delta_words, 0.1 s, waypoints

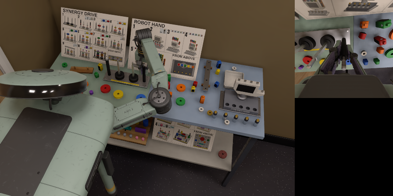R -21 1077 1032, 0 100 0, 95 0 -33, 15. Base. Camera 1175, 0 79 61, 100 0 0

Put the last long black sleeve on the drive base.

R up 1 tipaway 0 open 23 B500500500
